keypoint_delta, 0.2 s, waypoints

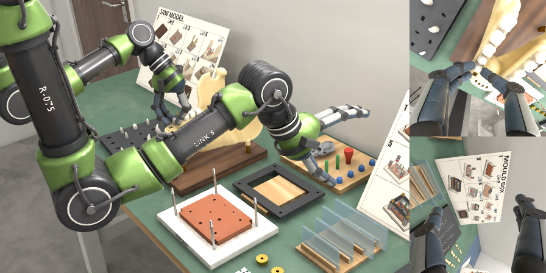R 216 548 883, 81 48 34, 41 -87 27, 126, tips 0 -75 146, 12 74 147, -12 74 147. L -148 658 1270, 0 100 0, 91 0 -42, 10, tips 0 12 145, 12 -12 144, -12 -18 147. Base. Camera 809, -5 49 87, 100 10 0

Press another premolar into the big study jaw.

R500500500t500500500i500500500m500500500 L500505500491501504510501495t500496499i500506498m500499500 B500500500
